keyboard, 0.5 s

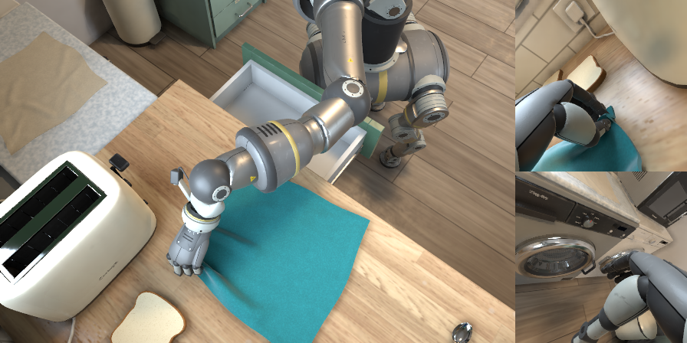R -158 786 932, 0 100 0, -100 0 -9, 81, tips 13 -10 103, 18 89 104, 3 89 105, -11 90 102, -24 88 86. L -162 772 189, -2 100 -4, 52 4 85, 0, tips 15 -40 100, 18 -53 106, 4 -50 105, -10 -45 103, -23 -46 92. Camera 1696, -3 90 43, 100 4 0

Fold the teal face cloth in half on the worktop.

L> r17 k1 q1 j1 little 0 1 0
